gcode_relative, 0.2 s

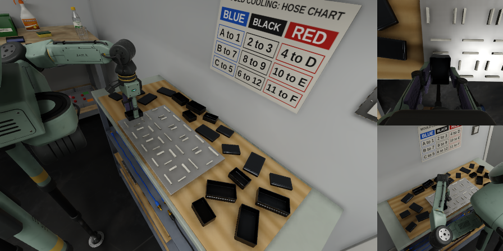R 493 133 935, 0 0 -100, 1 -100 0, 42. Base. Camera 280 -469 1392, 51 57 -65, 78 -62 7

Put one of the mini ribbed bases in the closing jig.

G91 G1 X-0.4 Y0.0 Z-1.2 A0.0 B0.0 C0.0 S33.2
